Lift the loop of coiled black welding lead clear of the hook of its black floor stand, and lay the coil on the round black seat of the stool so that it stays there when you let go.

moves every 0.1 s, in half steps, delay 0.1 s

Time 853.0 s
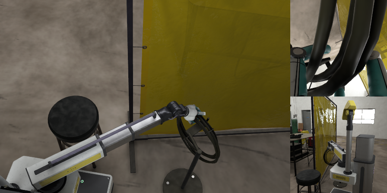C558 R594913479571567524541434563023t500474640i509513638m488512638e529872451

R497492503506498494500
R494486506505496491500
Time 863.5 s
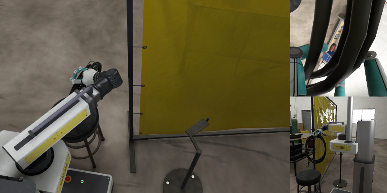C558 R420824481417547532455412513021t500467641i506509637m494510638e455795441

R450430538513506532500e478512520
R460432528512508531500e479512507
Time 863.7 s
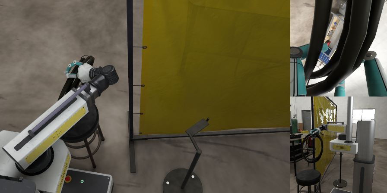C558 R413818486413536534465407509021t500467641i506509637m494510638e451795445

R468436519512508528500e480510503
R475442517512506525500e484512502
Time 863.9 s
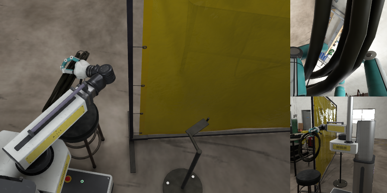C558 R409811489411526537475403507021t500467641i506509637m494510638e449795445

R479448513510506521500e486510503
R483454509507504518500e487510502
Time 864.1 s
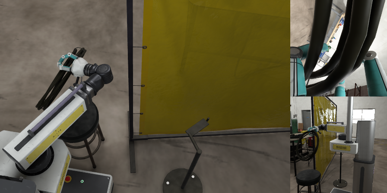C558 R406807491410518539482402504021t500467641i506509637m494510638e447796445

R490462504507502515500e493510502
R494470503e496512501
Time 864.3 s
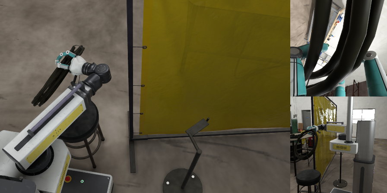C558 R404804491410514541486401503021t500466641i506509637m494510638e445795445

R497476500504500510500e499510501
Re500508500
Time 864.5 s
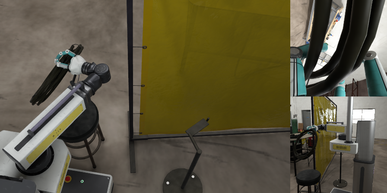C558 R404803492410513541487401502021t500466641i506509637m494510638e444795446

hold
hold
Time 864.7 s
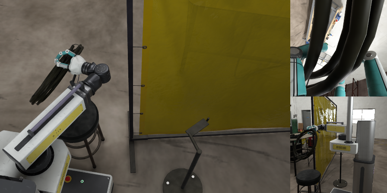C558 R404803492410512541488401502021t500466641i506509637m494510638e444796446

R500482497e501510499
R500488497e501518499
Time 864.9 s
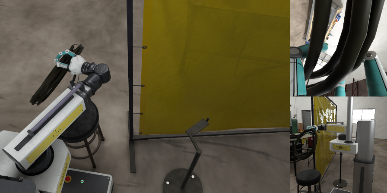C558 R404803492410512541488401502021t500466641i506509637m494510638e444796446

R500498497e501528499
R499510499e501532499
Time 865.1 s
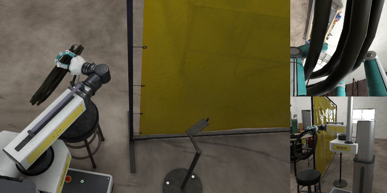C558 R404804492410512541488401502021t500466641i506509637m494510638e444796446

R499520499e500538500
R500528497e500542500
